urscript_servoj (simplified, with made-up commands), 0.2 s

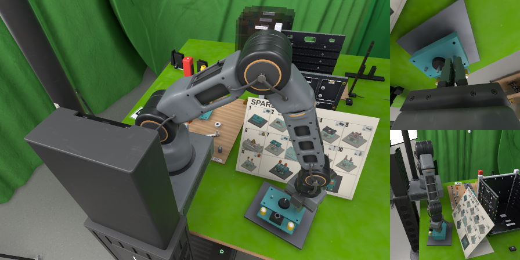R joints 85 46 111 0 23 -57, 95 -411 103, 0 0 -100, -48 -88 0, 7. Torso joints 592. Base. Camera -363 -300 851, 63 31 -71, 37 -93 -7
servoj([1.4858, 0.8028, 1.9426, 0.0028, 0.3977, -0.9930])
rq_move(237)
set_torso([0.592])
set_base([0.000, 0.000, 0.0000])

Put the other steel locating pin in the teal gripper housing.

servoj([1.4853, 0.8404, 1.9297, 0.0025, 0.3715, -0.9923])
rq_move(255)
set_base([0.000, 0.000, 0.0001])
